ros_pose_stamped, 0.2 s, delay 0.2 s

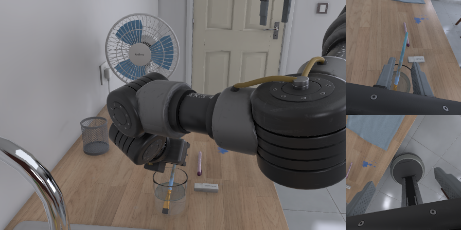R 469 -40 382, 0 0 -100, 0 -100 0, 110. L 315 521 137, 40 -69 -61, -86 -50 0, 30. Camera -188 933 507, 71 -59 -38, -63 -77 0
right_pose: {position: {x: 0.4686, y: -0.0399, z: 0.3818}, orientation: {x: 1.000, y: 0.000, z: 0.000, w: 0.001}}
right_gripper: {position: 0.1100}
left_pose: {position: {x: 0.3151, y: 0.5205, z: 0.1371}, orientation: {x: 0.777, y: -0.447, z: 0.384, w: 0.222}}
left_gripper: {position: 0.0304}

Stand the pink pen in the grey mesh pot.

right_pose: {position: {x: 0.4683, y: -0.0401, z: 0.3819}, orientation: {x: 1.000, y: 0.000, z: 0.000, w: 0.000}}
left_pose: {position: {x: 0.3308, y: 0.4960, z: 0.1800}, orientation: {x: 0.814, y: -0.441, z: 0.327, w: 0.189}}
left_gripper: {position: 0.0355}
